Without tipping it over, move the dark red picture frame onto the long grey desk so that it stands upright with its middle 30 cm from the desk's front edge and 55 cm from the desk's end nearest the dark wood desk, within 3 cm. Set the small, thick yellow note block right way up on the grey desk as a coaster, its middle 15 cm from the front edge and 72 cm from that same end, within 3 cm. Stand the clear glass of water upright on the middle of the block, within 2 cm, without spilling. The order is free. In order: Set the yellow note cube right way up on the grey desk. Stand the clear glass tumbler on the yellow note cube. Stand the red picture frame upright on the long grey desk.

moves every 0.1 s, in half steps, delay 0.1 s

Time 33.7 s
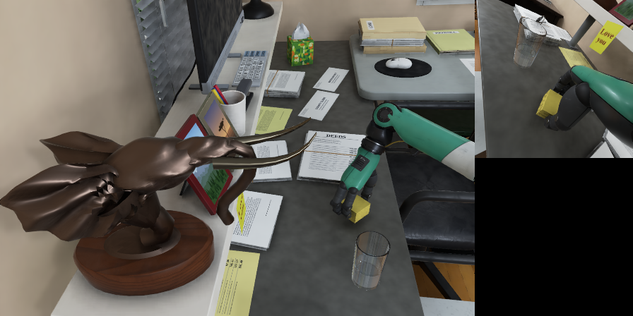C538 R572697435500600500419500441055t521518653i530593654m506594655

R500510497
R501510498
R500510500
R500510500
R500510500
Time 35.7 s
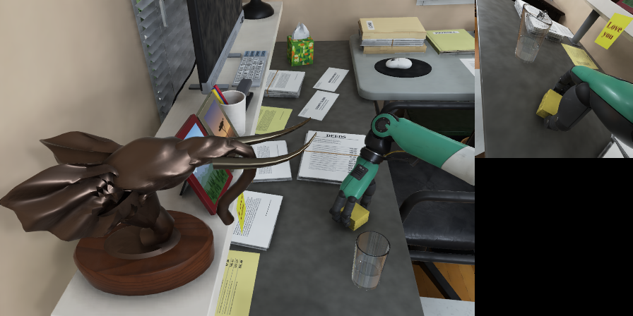C538 R572705434500600500419500441055t522518653i530593654m506594654

hold
hold
hold
hold
Rt499511499i500493499
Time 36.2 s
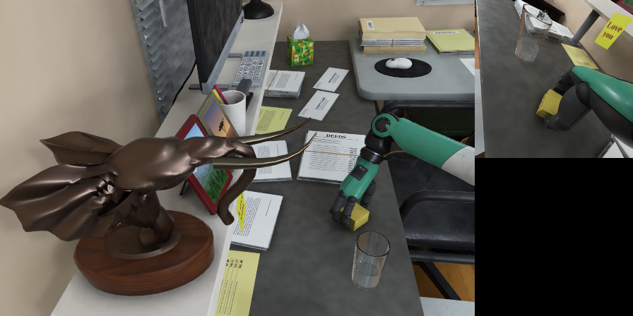C538 R572705434500600500419500441055t522518653i530593654m506594654

Rt500505500i500497500m500498500
Rt500499500i500501500m500501500
hold
Rt500499500i500502500m500502500
Rt500498500i500502500m500502500
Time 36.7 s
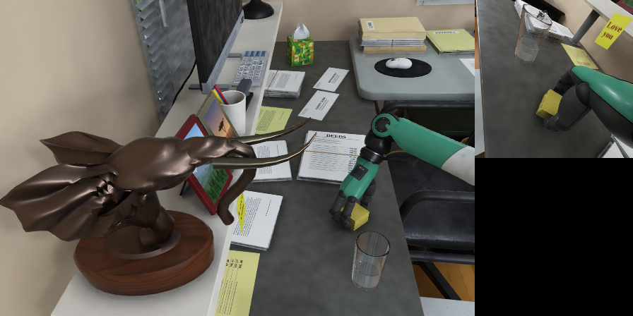C538 R572705434500600500419500441058t522516653i530595655m506595655

Rt500496500i500504500m500504500
Rt500491500i500511500m500511500
Rt500493500i500511500m500511500
Rt500496500m500508500
hold
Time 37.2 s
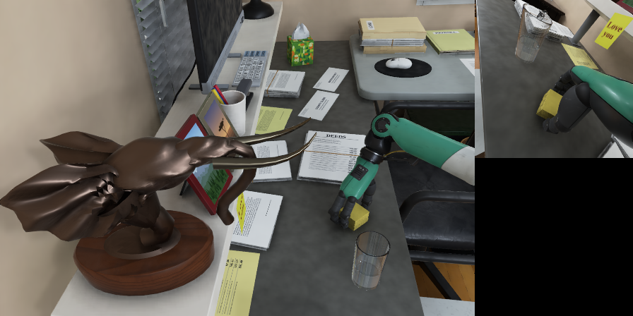C538 R572705434500600500419500441075t522509653i530604655m506604655

hold
hold
hold
R500496500t500497500i500503500m500503500
R500492500t500492500i500509500m500509500
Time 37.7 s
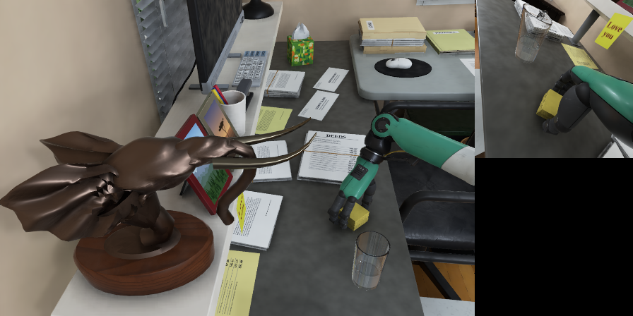C538 R572705434500600500419500441079t522508653i530607655m506607655

R500484500t500487500i500513500m500514500
R501472498t500487500i500515500m500517499
R500456497500502500500t500488500i500509501m500512500
R497444498
R499438494500504500500i500502500m500502500
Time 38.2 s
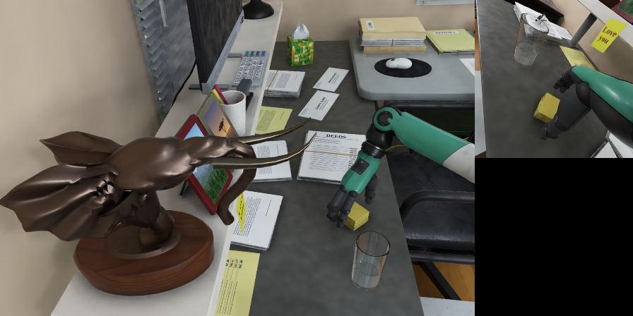C538 R572698434500600500419500442112t522493653i530625655m506625654

R498436489500506500500
R497438480498506499500
R496440472498506499500
R497444468500508500500
R498448463500510500500
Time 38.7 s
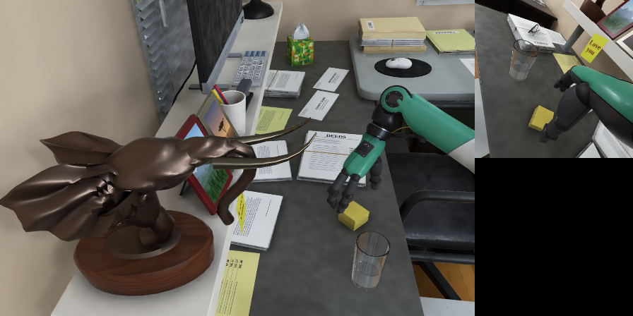C538 R571681430500600500416500446117t522489652i530627655m506627654

R498454456497510500500
R496462449497510500500
R498474443500510500500
R499486439500510500500
R497492435499510502500
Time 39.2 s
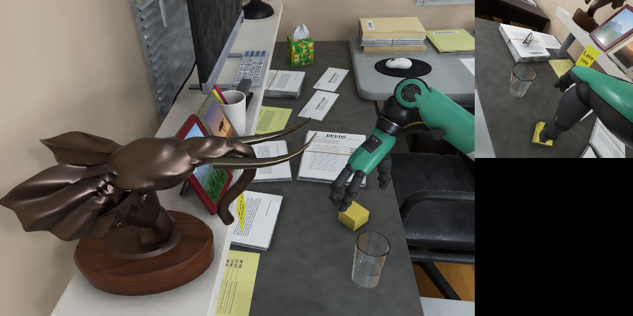C538 R571669417501600501411501455117t522489652i530627655m506627654

R497496435499510502500
R498498433499508502500
R498498433499508502500
R499496436499506502500
R499496442499506502500
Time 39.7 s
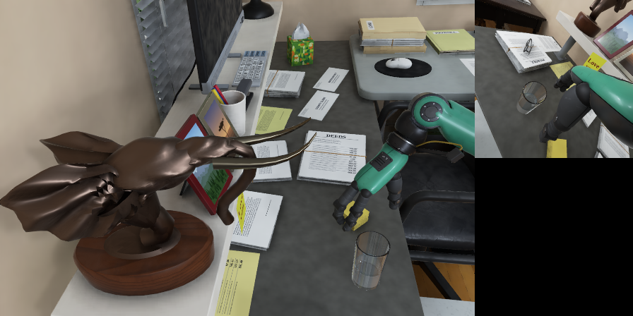C538 R570668398501600501407501464117t522489652i530627655m506627654

R499498452
R500500464499504502500
R500500477
R501500488
hold
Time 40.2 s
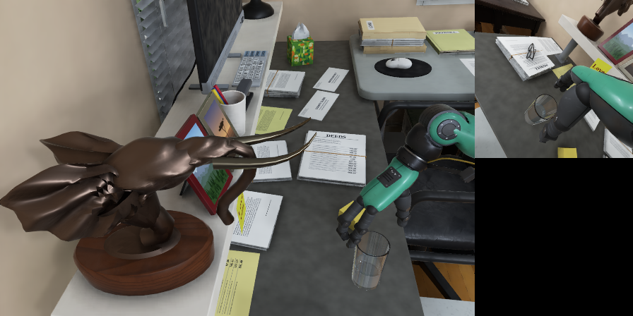C538 R570667387500600501405501468117t522489652i530627655m506627654

hold
hold
R500502500t500508501i500496500m500495500
R498504499i500490500
R500508497i500494500m500495500
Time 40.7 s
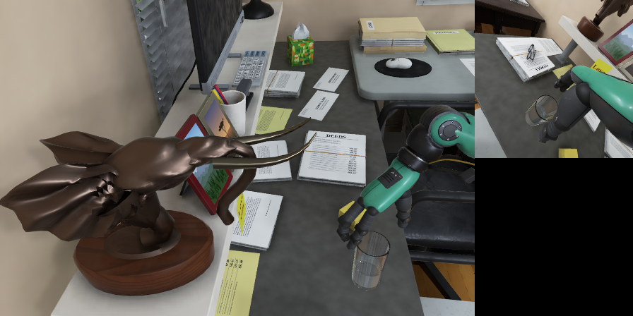C538 R570668386500600501405500467115t522491653i530626655m506627654

R498512496t500503500i500497499m500495500
R499516494i500499500m500495500
R499520494t500503500i500498500m500499500
R498522496t499500500m500498500
R500522497
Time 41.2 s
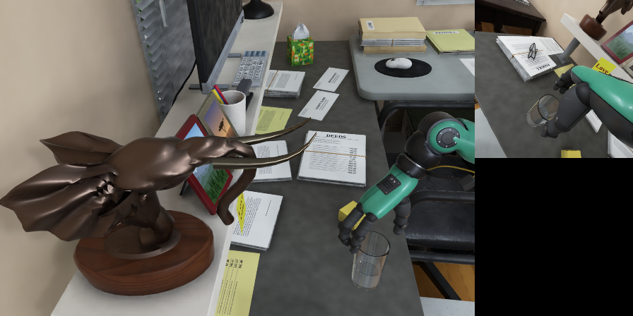C538 R569671385500600500405500467099t522499653i530618655m506619654

R500524497
R500524497
R500522500
R500522500
R500520500
